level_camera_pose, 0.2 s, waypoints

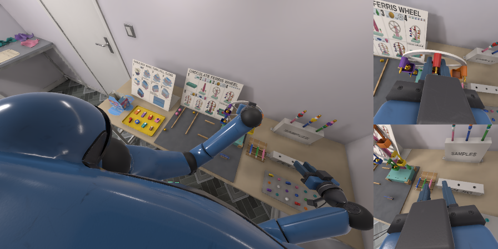R 550 605 163, 9 53 84, 99 0 -11, 33. L 321 512 435, 36 60 71, 89 0 -46, 20. Base. Camera 823, 0 84 55, 100 0 0
R637651291509553584599500489033 L580628359536560571589500454020 B500500500

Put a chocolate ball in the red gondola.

L580628359536560571589500454036
